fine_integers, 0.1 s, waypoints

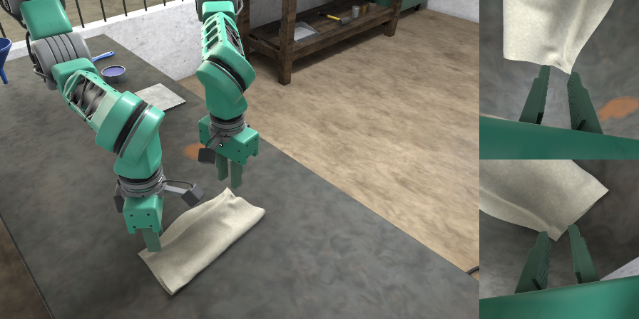R 500 -289 51, 0 0 -100, 81 -58 0, 26. L 464 -93 48, 0 0 -100, -99 -16 0, 26. Camera 942 -463 606, -59 49 -64, 65 76 -1
50032,-28914,5079,27938,14302,-25,2584,46385,-9345,4816,-23906,20365,-5,2563

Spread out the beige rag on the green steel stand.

50539,-28838,5001,29491,10760,-50,2584,46927,-9256,5035,-23888,20350,33,2563
